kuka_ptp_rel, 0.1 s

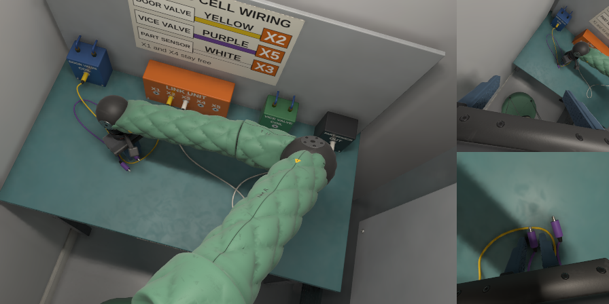R joints 28 60 -58 108 -118 85 29, 556 -404 23, -20 -4 -98, -23 97 0, 23. L joints 170 -5 -146 145 31 -2 -16, 466 -29 528, 36 -24 -90, -36 -93 11, 110. Torso joints 935. Camera 132 -349 1106, 25 -27 -93, -49 -87 12

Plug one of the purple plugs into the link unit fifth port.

R: PTP_REL {A1 -0.06, A2 -0.05, A3 -0.05, A4 -0.14, A5 -0.07, A6 -0.12, A7 -0.07}
